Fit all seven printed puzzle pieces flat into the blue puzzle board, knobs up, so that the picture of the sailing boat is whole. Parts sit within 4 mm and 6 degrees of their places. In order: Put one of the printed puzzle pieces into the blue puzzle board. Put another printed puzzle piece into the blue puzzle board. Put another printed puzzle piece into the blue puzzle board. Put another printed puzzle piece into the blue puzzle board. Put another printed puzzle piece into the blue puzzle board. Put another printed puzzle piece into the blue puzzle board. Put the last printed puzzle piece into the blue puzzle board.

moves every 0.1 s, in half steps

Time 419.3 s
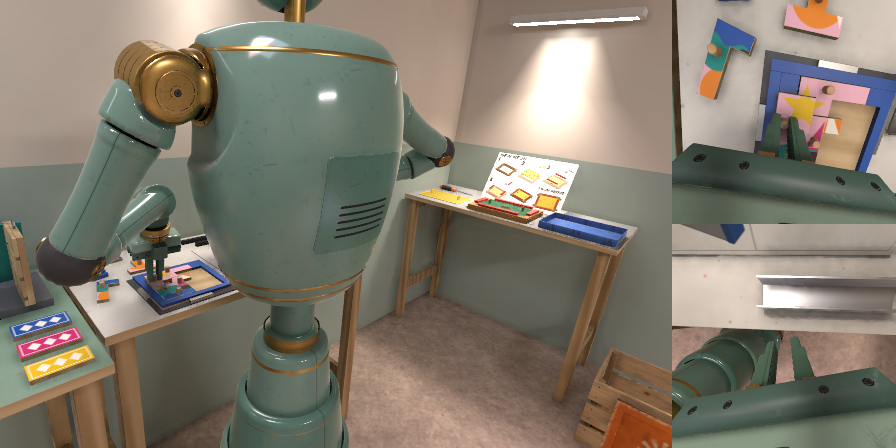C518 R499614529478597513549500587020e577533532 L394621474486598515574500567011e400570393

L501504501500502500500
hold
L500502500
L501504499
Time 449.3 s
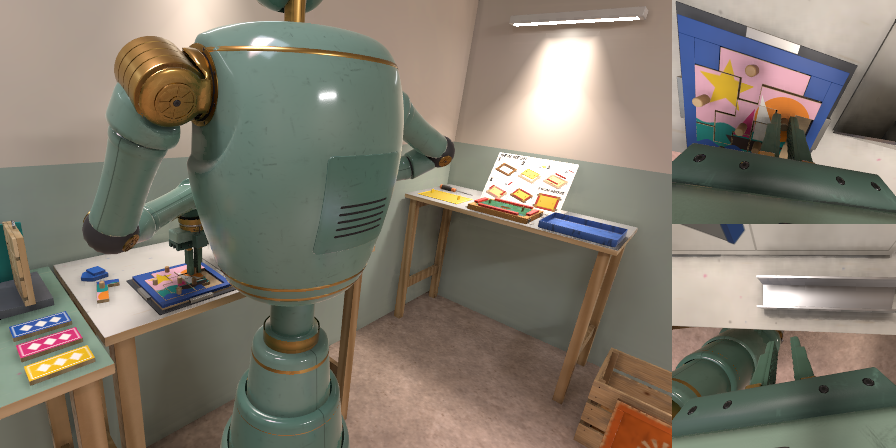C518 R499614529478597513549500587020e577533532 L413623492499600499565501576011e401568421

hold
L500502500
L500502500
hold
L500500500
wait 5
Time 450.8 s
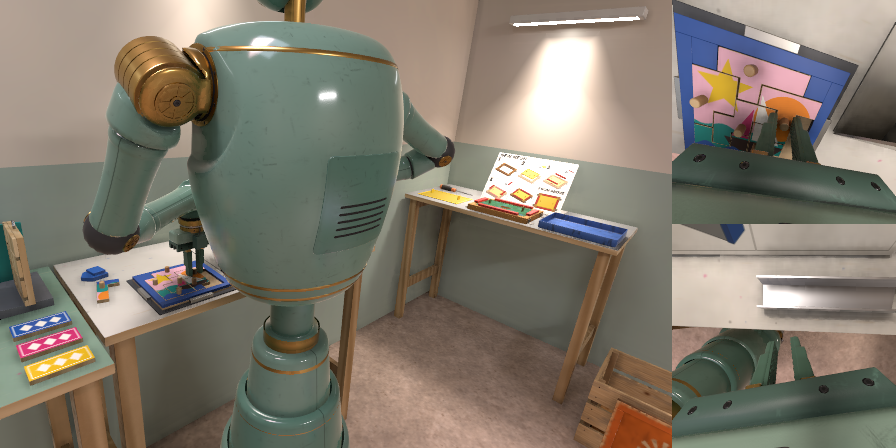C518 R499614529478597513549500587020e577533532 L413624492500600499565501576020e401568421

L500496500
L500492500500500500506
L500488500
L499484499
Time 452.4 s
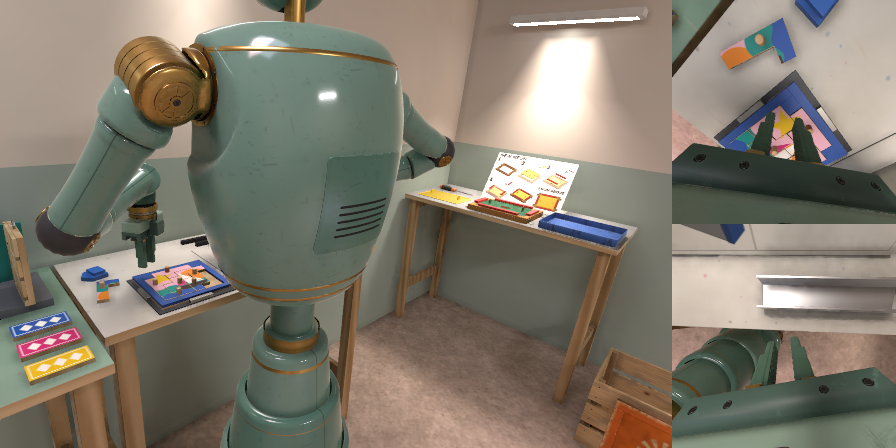C518 R499614529478597513549500587020e577533532 L385614479499600499507501600026e390564408

L444500472500464500500
L446500474500464500500
L446502474500464500500
L446504474501464501500
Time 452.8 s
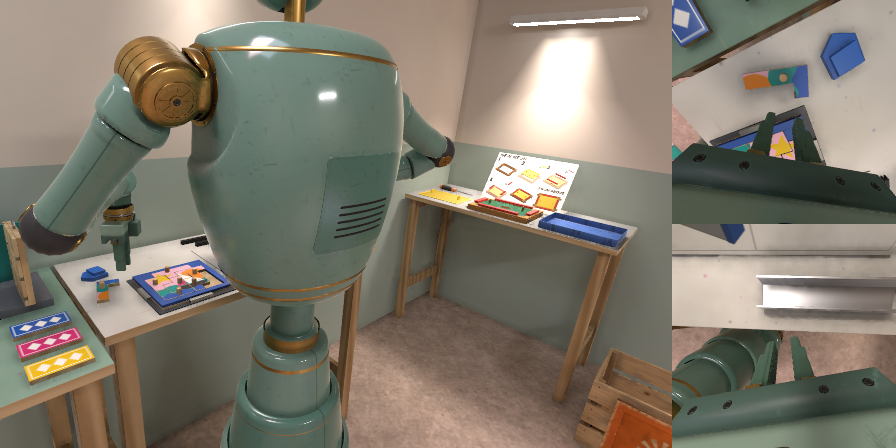C518 R499614529478597513549500587020e577533532 L373614474500600500480500598026e388562403

L449510474501468501500
L453518476500472500500
L461520481500480500500
L475516488500488500500
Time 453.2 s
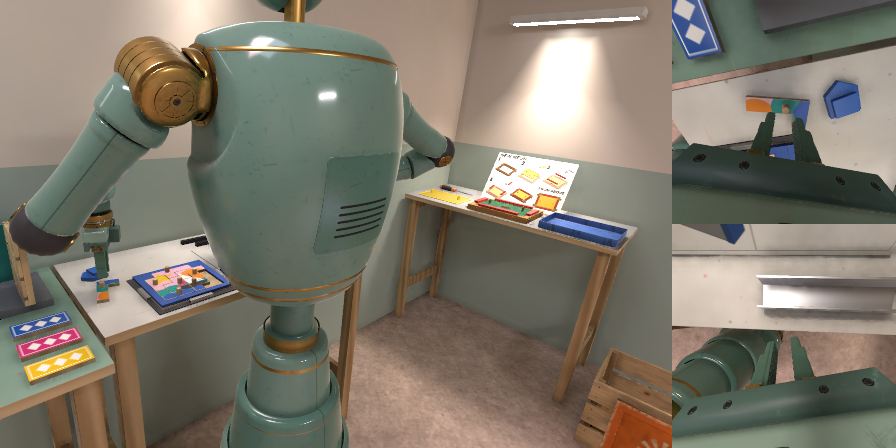C518 R499614529478597513549500587020e577533532 L364618469500600500462500592026e386561400

L489508494501494501500
L496502498
hold
hold
L500500500500500500495
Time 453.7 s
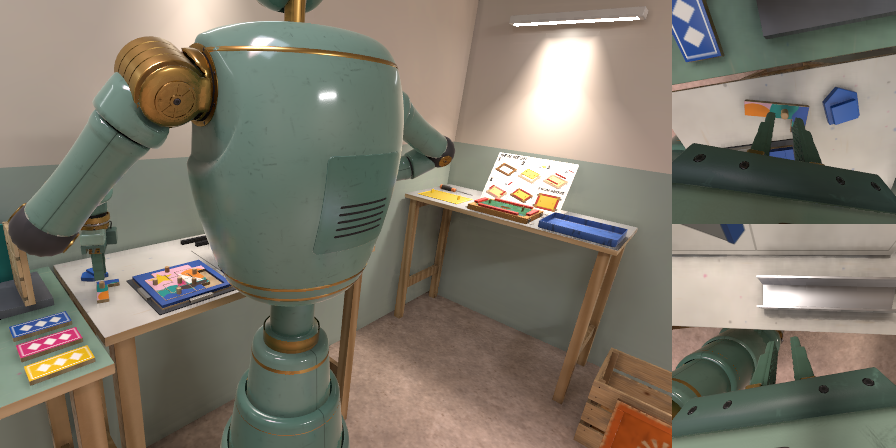C518 R499614529478597513549500587020e577533532 L363618469500600500460500592026e386561400

hold
L500502500
L500508500
L500512500
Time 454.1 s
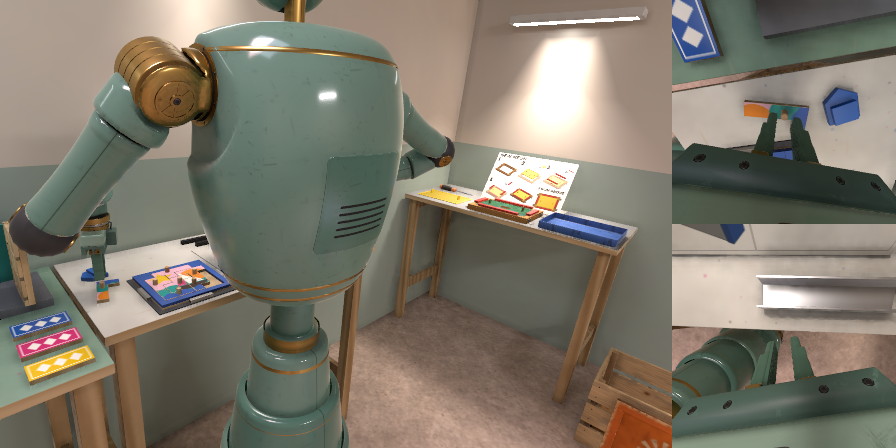C518 R499614529478597513549500587020e577533532 L363619469500600500460500592021e387561400

L500514500
L500516500497500500500
L501518499
L500518500500500500500
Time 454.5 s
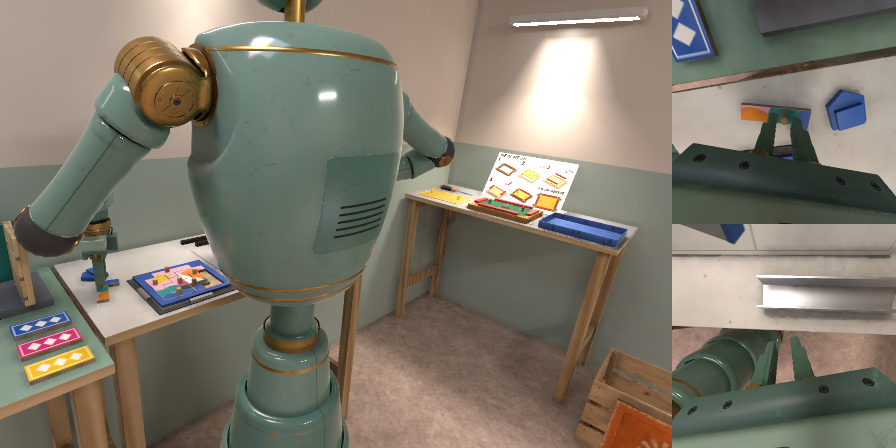C518 R499614529478597513549500587020e577533532 L363623469500600499460501592021e387562401

L500516500
L500512500
L500508500
L500506500
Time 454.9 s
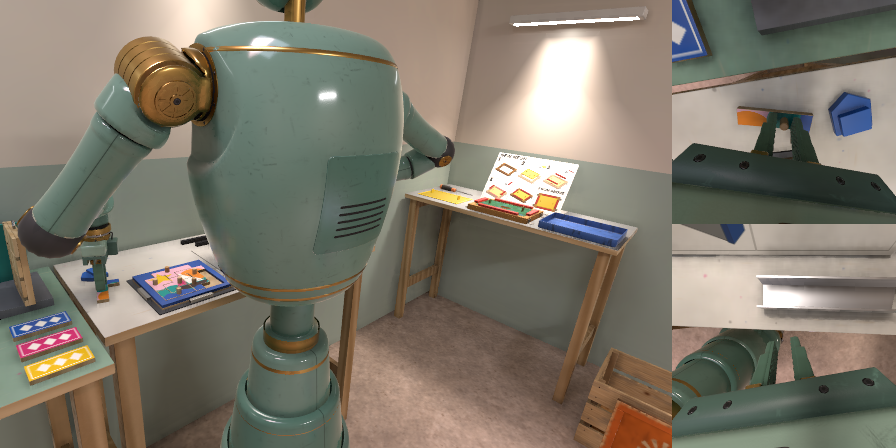C518 R499614529478597513549500587020e577533532 L363626469500600499460501592021e388562402

hold
L501500499
L501498499500500500479
hold
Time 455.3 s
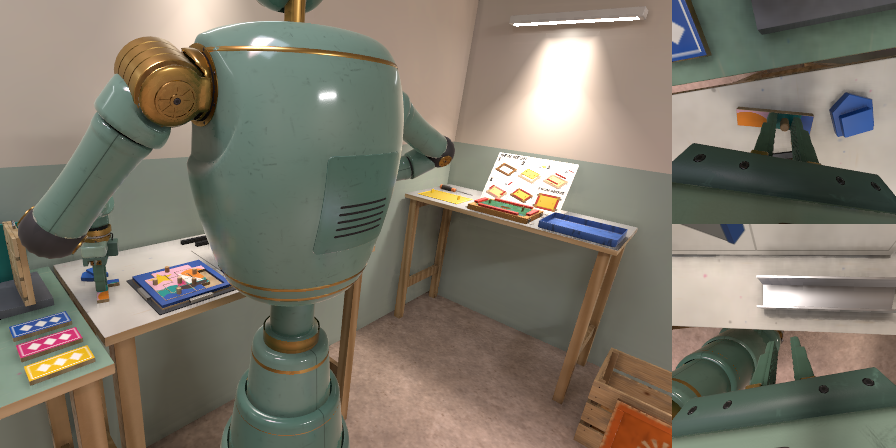C518 R499614529478597513549500587020e577533532 L363626469500600499460501592016e388562402

hold
hold
L500500500
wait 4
L500498500
L500496500
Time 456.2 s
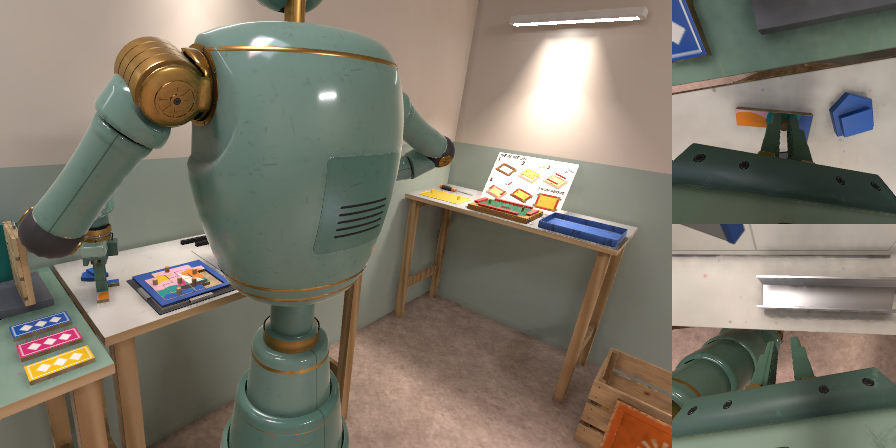C518 R499614529478597513549500587020e577533532 L363626469500600499460501592011e388562402

L500494500
L500492500
L500490500
L499488499500504500500
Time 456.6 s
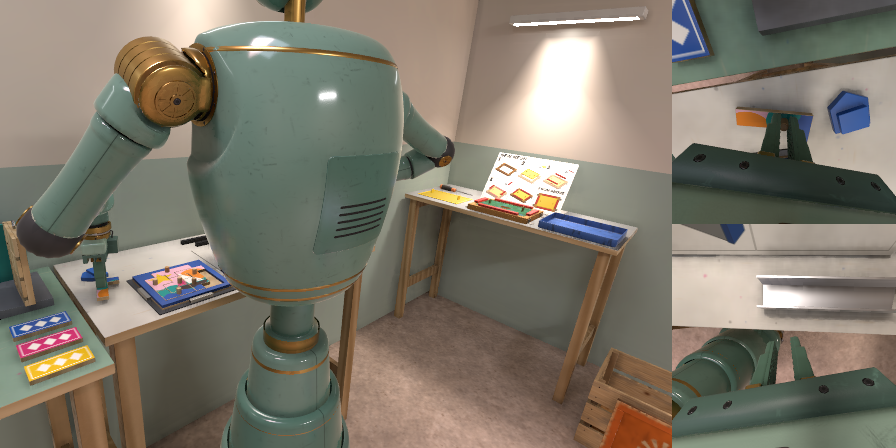C518 R499614529478597513549500587020e577533532 L363624469500600499461501592011e388562402

L499484499500508500500
L500474500500516500500
L501464499500526500500
L508464500500532500500
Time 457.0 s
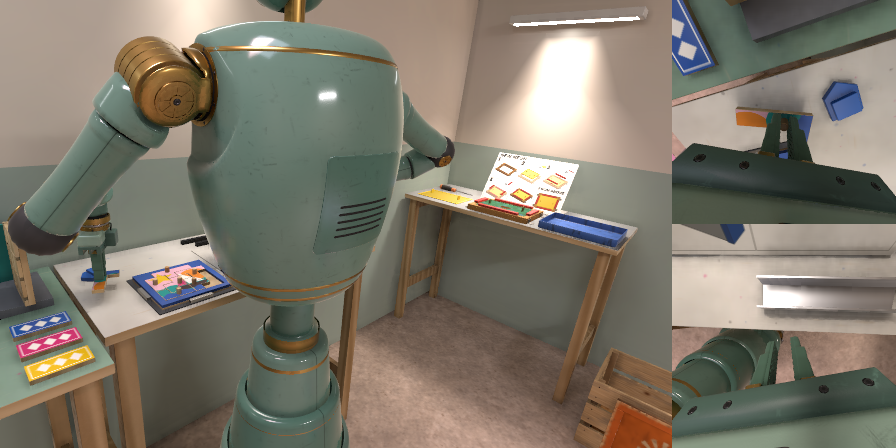C518 R499614529478597513549500587020e577533532 L363618469499600500475500597011e386561400

L514470503500534500500e497496500
L520478506499536499500
L524484508499538499500
L527488508500538500500
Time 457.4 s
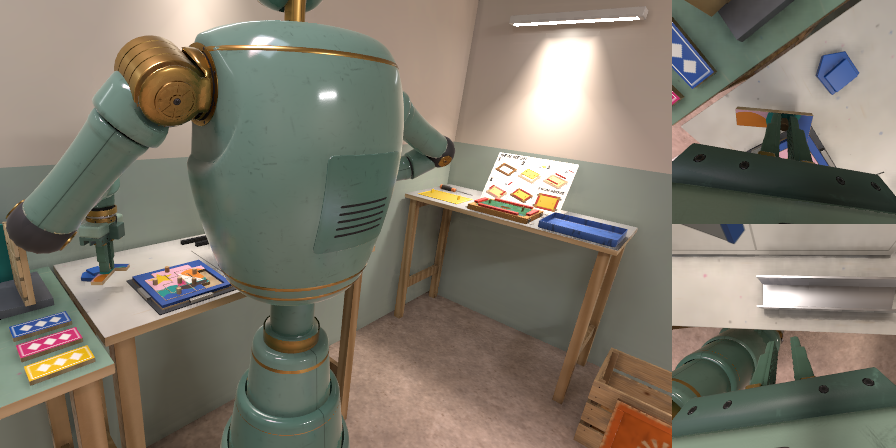C518 R499614529478597513549500587020e577533532 L368614470499600499502501600011e385560400

L528492507500536500500
L529496508500536500500
L528496510500536500500
L531496510500536500500
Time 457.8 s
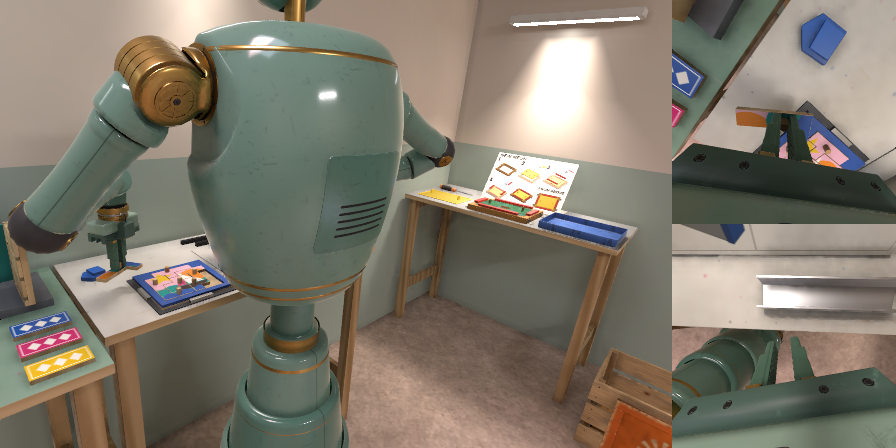C518 R499614529478597513549500587020e577533532 L374613472499600500529501596011e386560401

L531498510500536500500
L532498508500538500500
L532498508500536500500
L531498510499536499500
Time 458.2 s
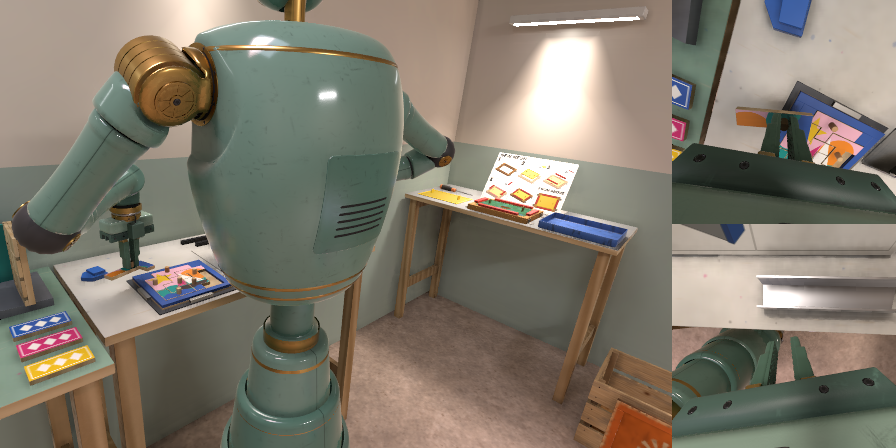C518 R499614529478597513549500587020e577533532 L381613474499600500554501584011e386561402

L531496510499536499500
L531496510500538500500
L531498510500538500500
L531498510500536500500
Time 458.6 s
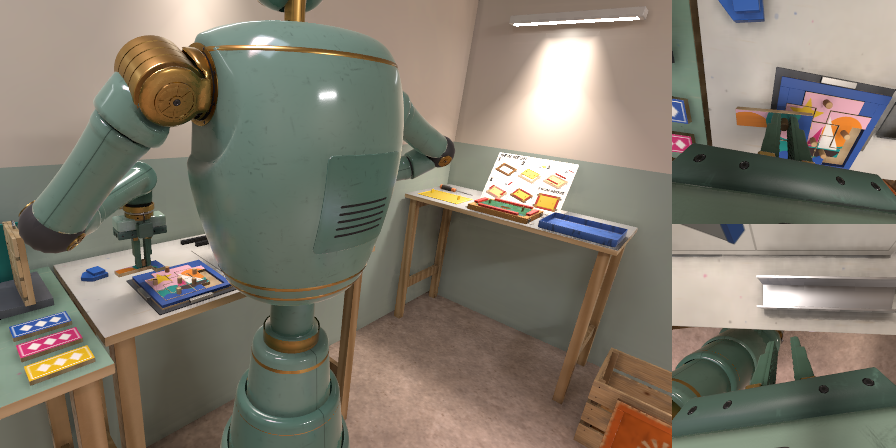C518 R499614529478597513549500587020e577533532 L387612476499600500576501565011e387561404

L531496510501536499500e508508509
L532496508501536499500
L532498508500536500500
L532498508500536500500
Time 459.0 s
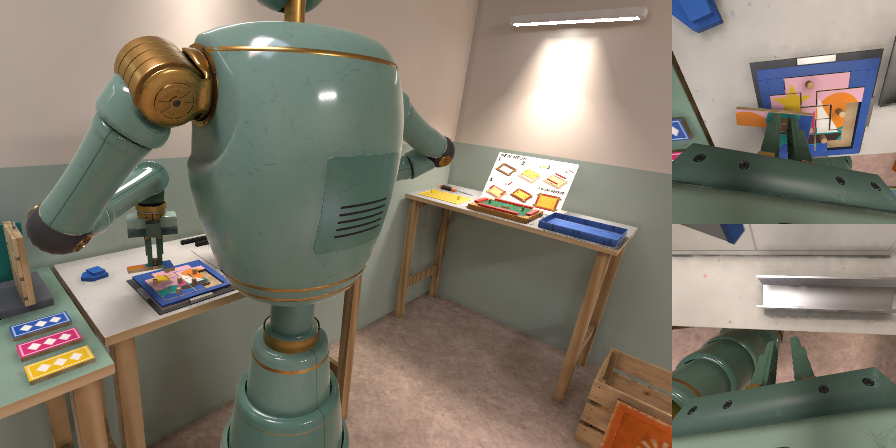C518 R499614529478597513549500587020e577533532 L394612478499600501591501542011e388562406

L532498508500538500500
L532498508500538500500
L532498508500536500500
L532500508500536500500
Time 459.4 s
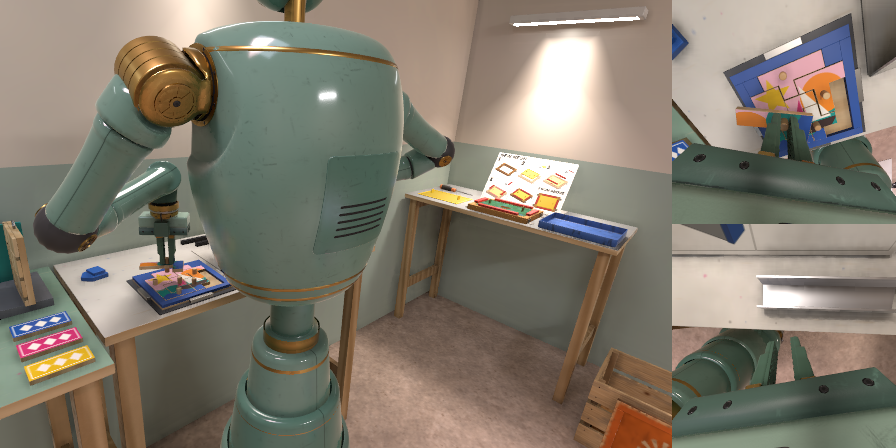C518 R499614529478597513549500587020e577533532 L401611480499600501599501515011e389563408

L534500510500536500500
L532498511500536500500
L531500510500538500500
L532500508500536500500
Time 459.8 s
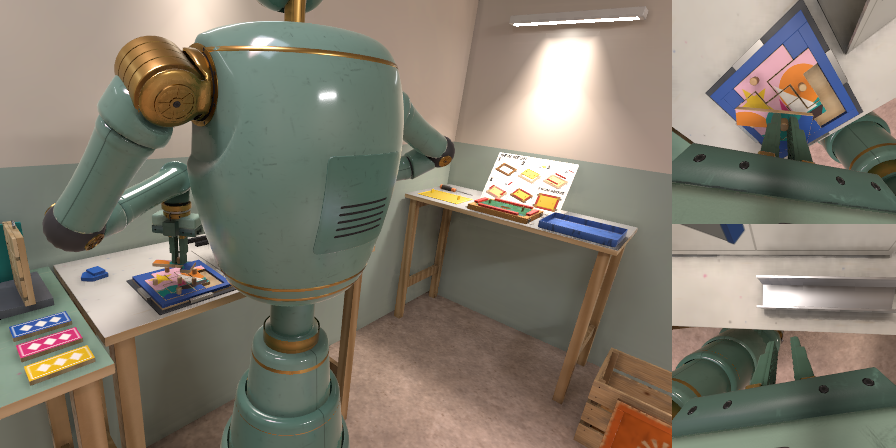C518 R499614529478597513549500587020e577533532 L408612483499600501599501487011e391563412

L532500508500536500500e514508515
L532498508500536500500
L532498508500536500500
L532498511500538500500
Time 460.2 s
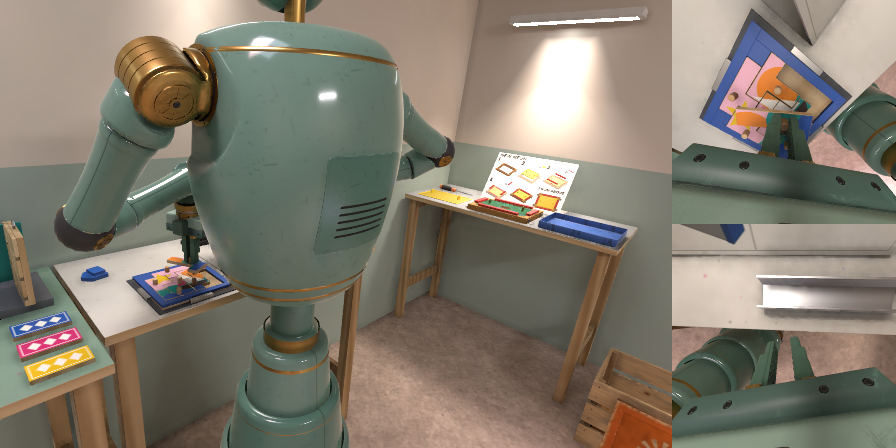C518 R499614529478597513549500587020e577533532 L415611485499600501592501461011e393564415

L532500511500538500500
L534500510500536500500
L532502508500536500500
L531506510500536500500
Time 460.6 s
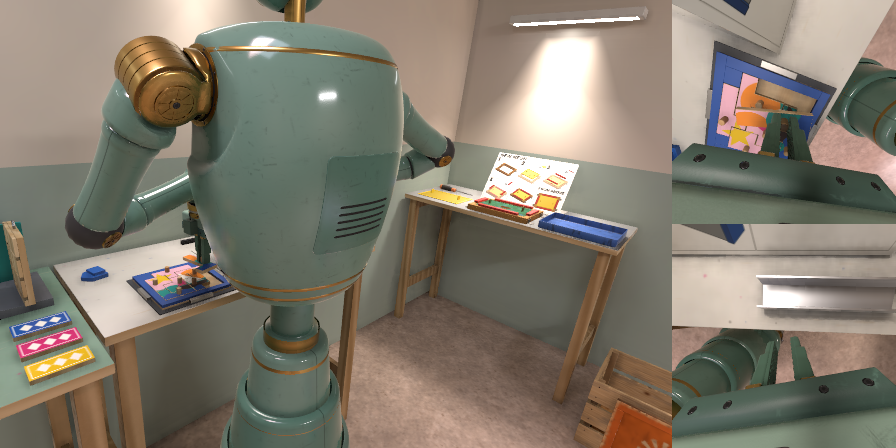C518 R499614529478597513549500587020e577533532 L422612487500600501577501437011e395565419

L529512508500536500500
L522526507501528499500
L515536505501520499500
L507532502500512500500
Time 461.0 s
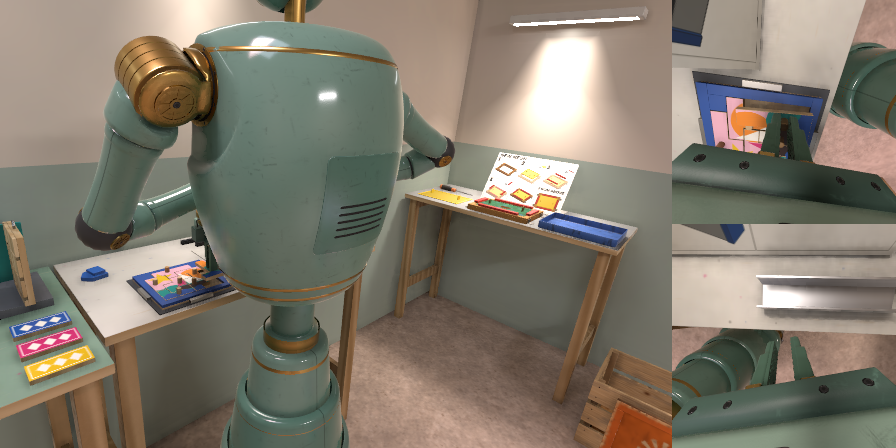C518 R499614529478597513549500587020e577533532 L427618488500600501564501423011e398566421

L503522500
L501512499
hold
hold
hold
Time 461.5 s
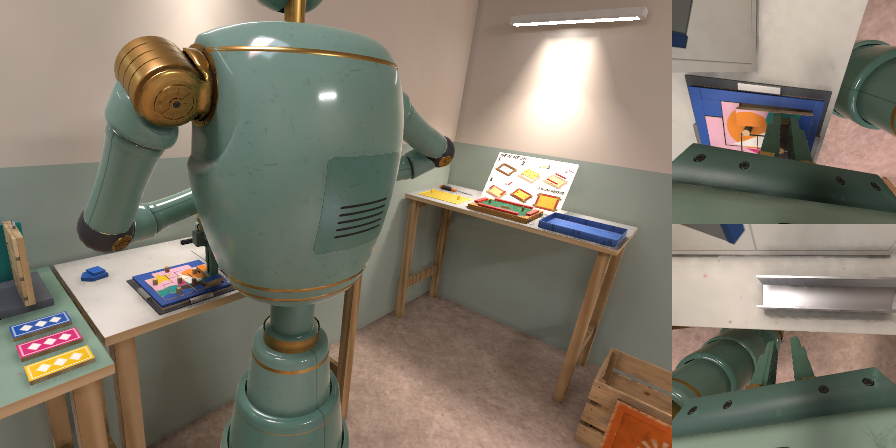C518 R499614529478597513549500587020e577533532 L427620488500600501563501422011e399567421

L500500500500502500500
L500502500
hold
L501502499
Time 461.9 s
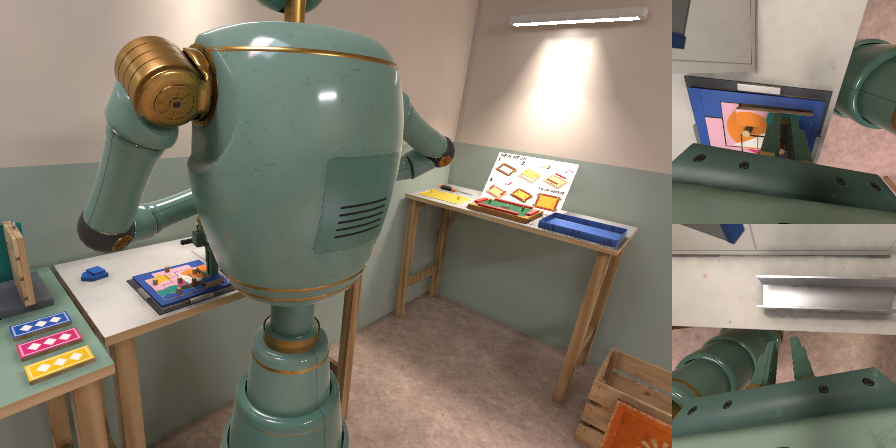C518 R499614529478597513549500587020e577533532 L427621488500600501562501422011e399567421

L501502499500502500500
hold
L500500500
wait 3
L500500500
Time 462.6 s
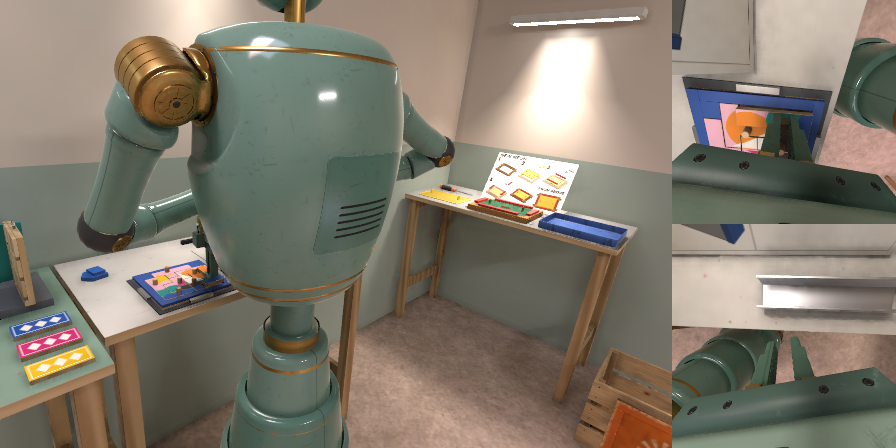C518 R499614529478597513549500587020e577533532 L427621488500600501562501421011e399567421

L500502500
L501502499500498500500
L501502499
L500502500
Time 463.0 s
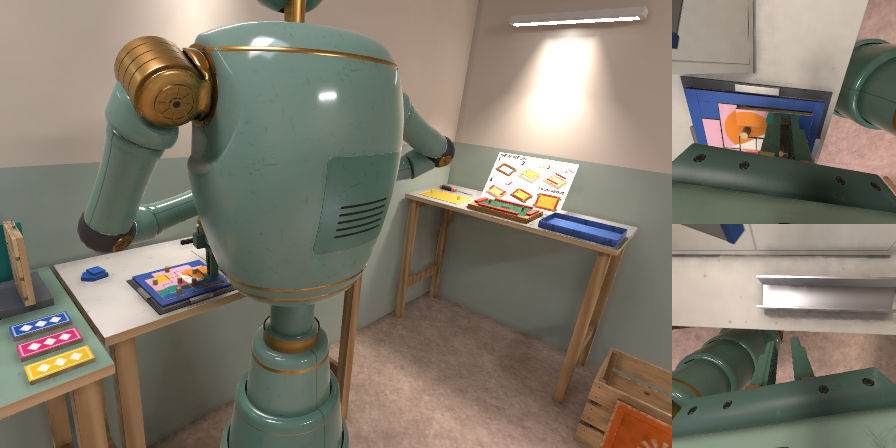C518 R499614529478597513549500587020e577533532 L427622488500600501562501422011e399567421

L500502500
L500504500
L500504500
L500502500
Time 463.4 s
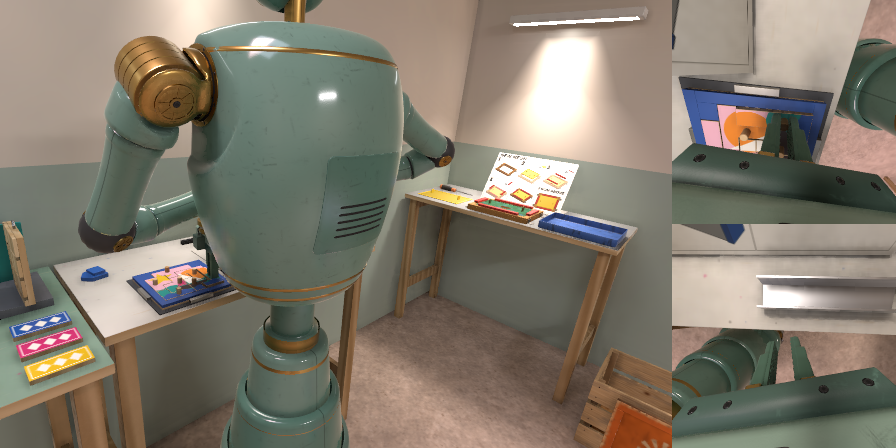C518 R499614529478597513549500587020e577533532 L427623488500600501562501422011e400567421

L500502500
hold
L501502499
L501502499
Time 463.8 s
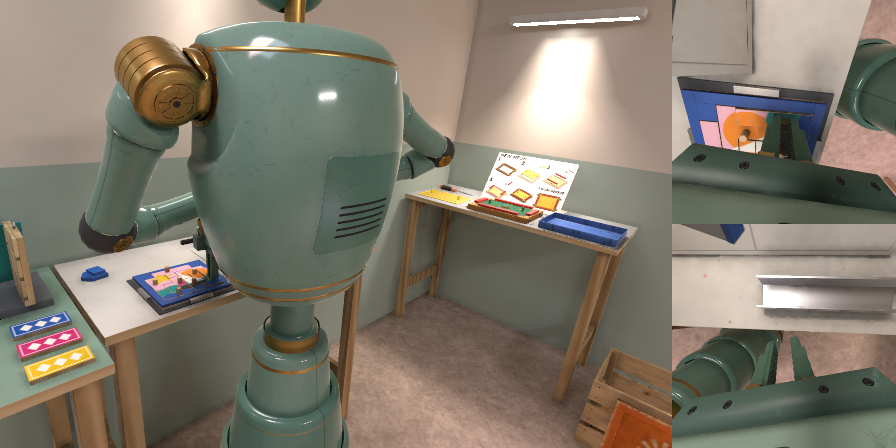C518 R499614529478597513549500587020e577533532 L427623488500600501562501422011e400567421

L500504500
L500504500
L500504500
hold
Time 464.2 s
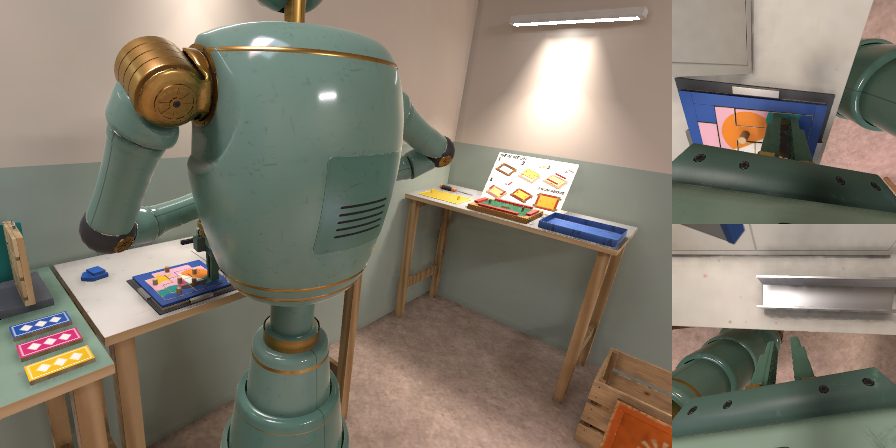C518 R499614529478597513549500587020e577533532 L427624488500600501562501422011e400567421

L500498500
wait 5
L500500500500500500514
L500500500500500500509
hold
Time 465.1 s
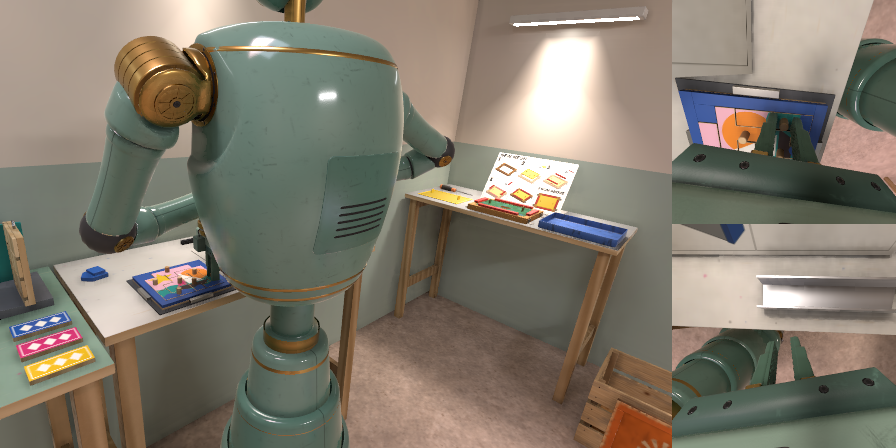C518 R499614529478597513549500587020e577533532 L427624488500600501562501422020e400567421

hold
hold
L499496499
L499492499
L500488500
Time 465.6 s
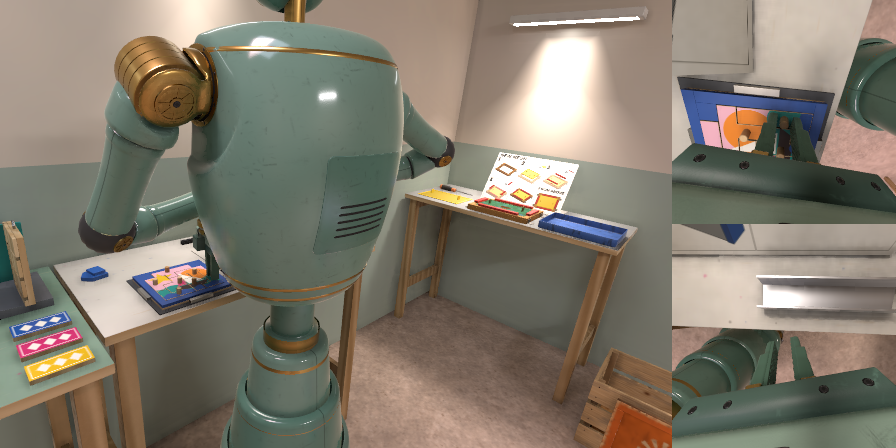C518 R499614529478597513549500587020e577533532 L427623488500600501562501422020e400567421

L501482499
L501470499
L499458499500500500520
L496448490
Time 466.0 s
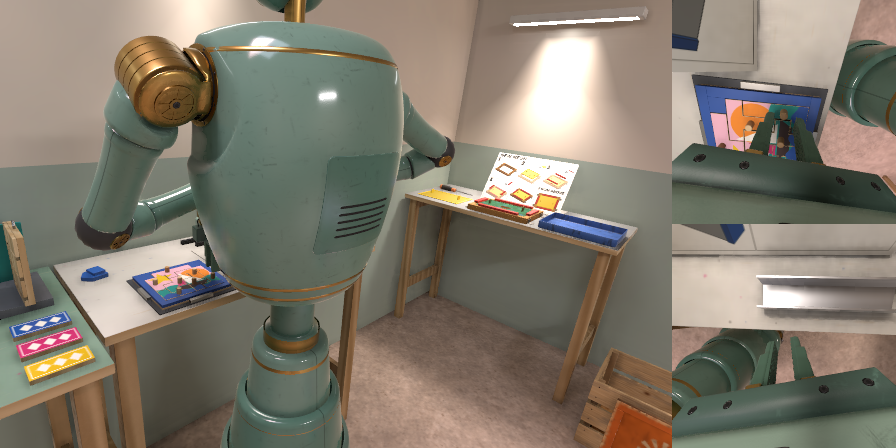C518 R499614529478597513549500587020e577533532 L427615488500600501562501422039e398566421

L491442478
L486444470
L483448464
L482450460
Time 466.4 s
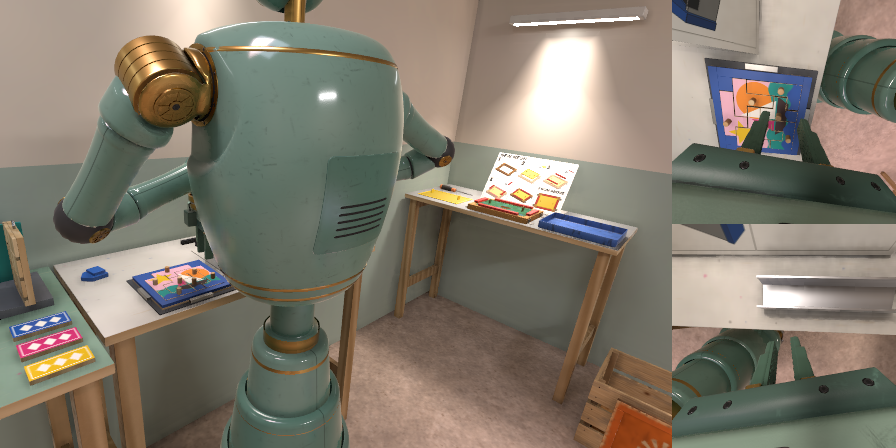C518 R499614529478597513549500587020e577533532 L424603481500600502562501422040e391562418

L481452455
L482458460
L484464465
L490474474e481484485
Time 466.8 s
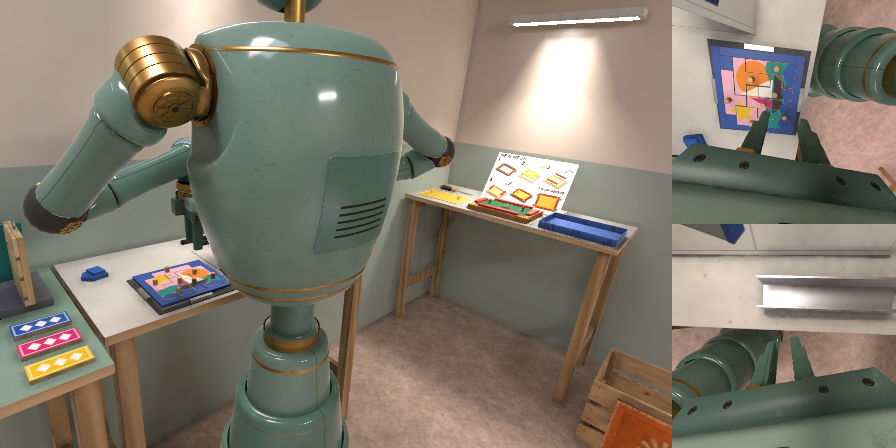C518 R499614529478597513549500587020e577533532 L420595473500600502562501422040e382556414

L494484484
L498492491
hold
L499500499
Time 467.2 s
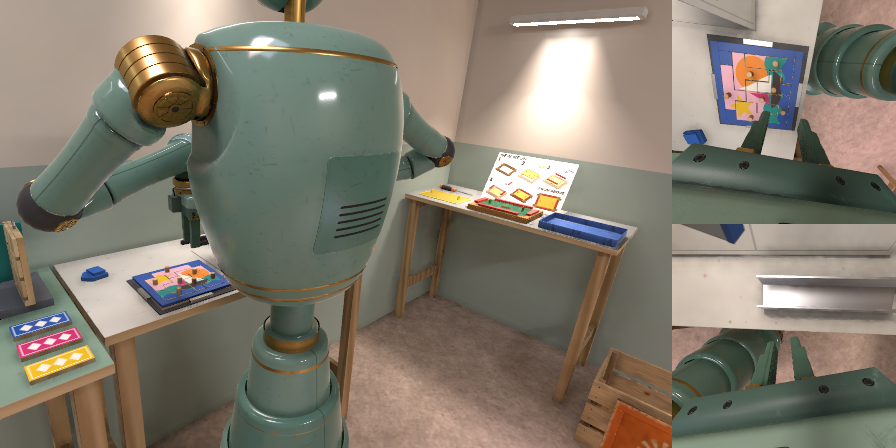C518 R499614529478597513549500587020e577533532 L420593472500600501562501422040e381555412

hold
hold
hold
hold
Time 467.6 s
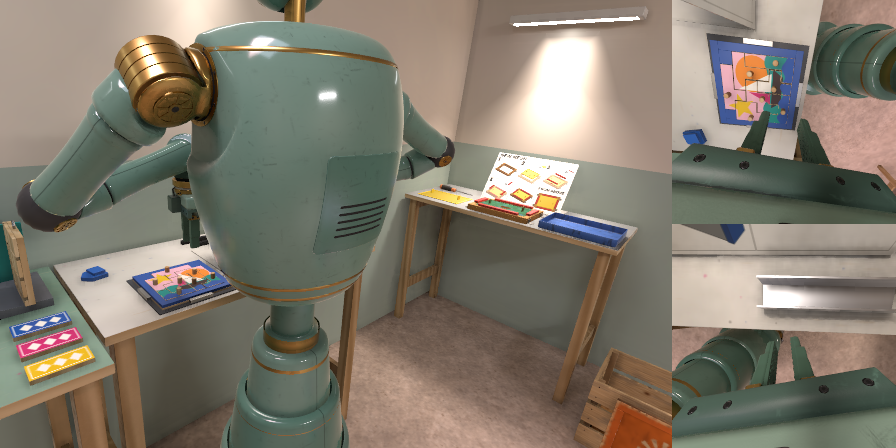C518 R499614529478597513549500587020e577533532 L419593472500600501562501422040e381555412

hold
hold
hold
hold
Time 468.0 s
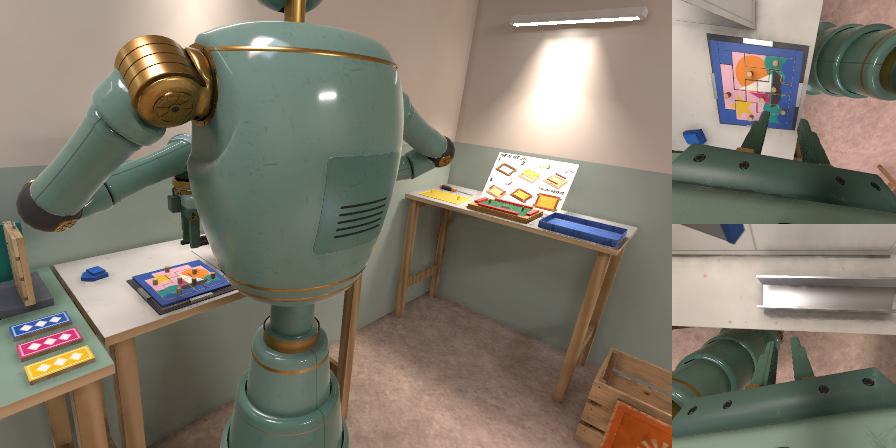C518 R499614529478597513549500587020e577533532 L419593472500600501562501422040e381555412

done
